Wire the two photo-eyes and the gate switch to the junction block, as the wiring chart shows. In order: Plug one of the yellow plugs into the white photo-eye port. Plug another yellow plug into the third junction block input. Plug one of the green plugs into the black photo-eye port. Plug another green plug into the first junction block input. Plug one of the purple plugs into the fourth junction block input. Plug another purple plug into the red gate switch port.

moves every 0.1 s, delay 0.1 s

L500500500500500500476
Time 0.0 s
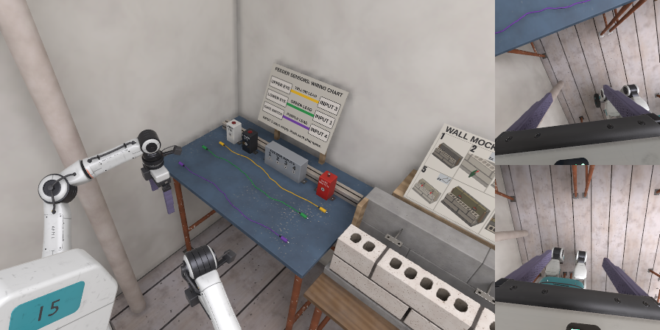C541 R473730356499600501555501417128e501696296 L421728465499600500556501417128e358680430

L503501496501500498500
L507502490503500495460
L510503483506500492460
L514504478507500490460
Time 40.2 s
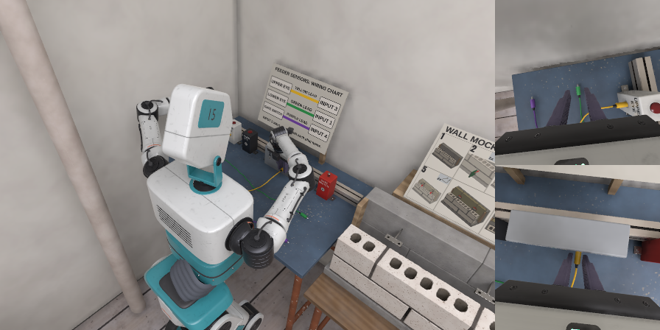C541 R542770553514595527571510430033e546698462 L441758607480596520572501569034e396689551

hold
hold
hold
R499489498 L500505500
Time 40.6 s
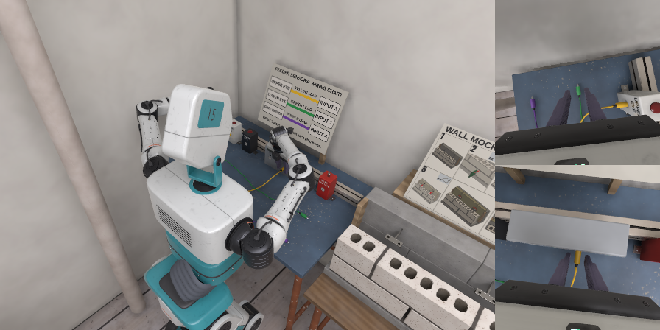C541 R543769552514595527571510430035e546698462 L441758607480596520572501569034e396689551

R498479496500501500500 L500511500
R498478493500504500500 L499517500
R497483491499507500500 L500520500
R498489489499511500500 L500521500
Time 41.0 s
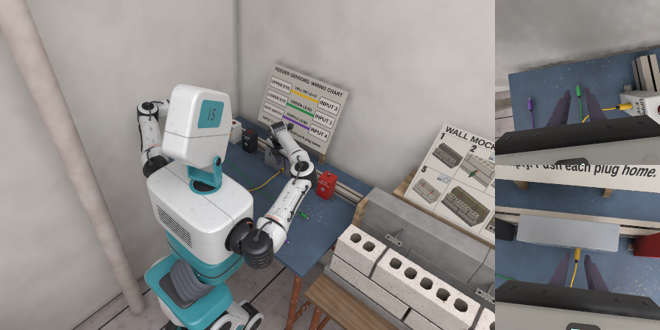C541 R542762550515595527568510427035e547693461 L441763607480596520572501569034e396690551

R499494489499515500500 L500521500e503503502
R501497487499517500500 L500521500499499500500
R501497487499516500500 L500521500
R502498486499516500500 L500521500e501512502
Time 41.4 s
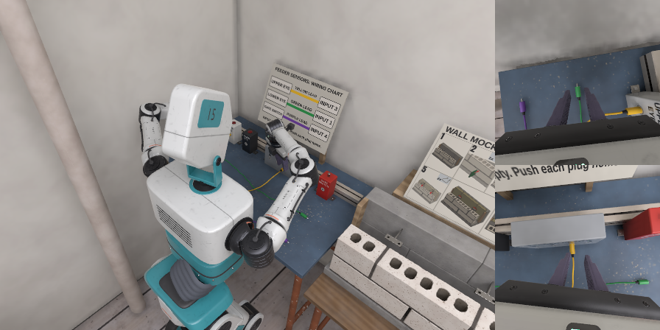C541 R541759545521595521550509414035e547690460 L441773607479596519571502570034e397692552

R502498486498517500500e497492499 L500520500
R502498485498517500500 L500515500
R502498484499516500500 L500509500
R503499482499516500500 L500505500
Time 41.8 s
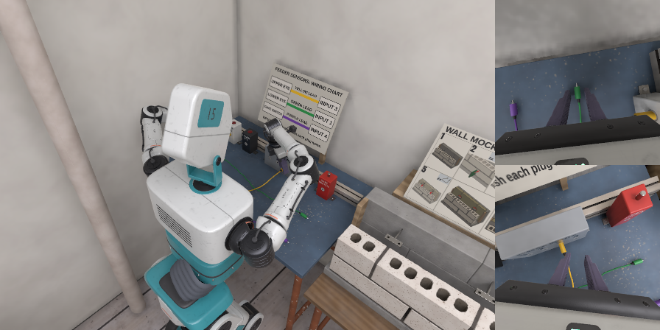C541 R542758540525596515529507405035e547686459 L441780607479596519571502570034e398696553

R504498482499516500500
R504498481499516500500
R504498480499517500500
R505498480499517500500
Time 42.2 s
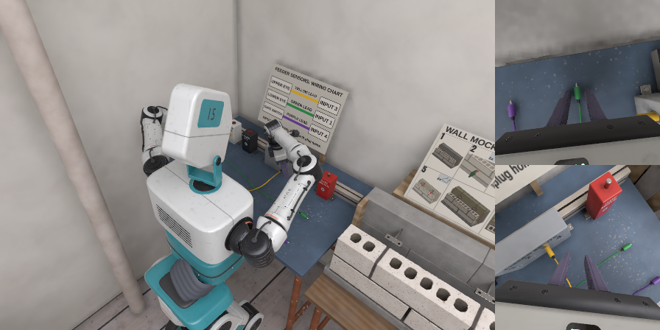C541 R543757530528596506502506400035e549684457 L441781607479596519571501570034e398696553

R506499479498516500500
R506499478499516501500
R506499477499516500500
R507499477499517500500
